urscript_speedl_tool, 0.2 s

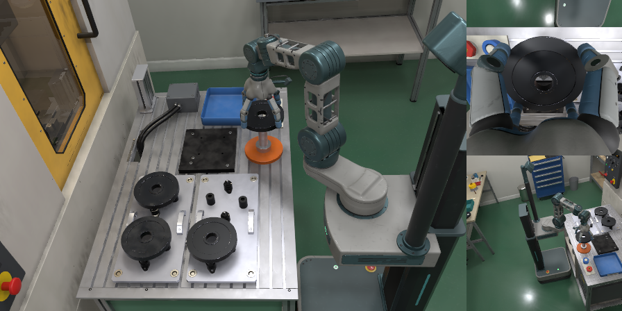R 8 1012 1234, 0 100 0, -75 0 -67, 153, tips 0 -89 158, 88 0 158, 0 84 158, -84 0 158. Base. Camera 1203, -6 70 71, 100 9 0

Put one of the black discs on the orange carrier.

speedl(in_tool([-0.003, 0.005, 0.013, 0.00, 0.00, 0.00]), a=5)
rq_move(35)
set_thumb([0.000, 0.000, 0.000])
set_index([0.005, 0.000, 0.000])
set_middle([0.000, 0.000, 0.000])
set_ring([0.000, 0.000, 0.005])
set_base([0.000, 0.000, 0.00])
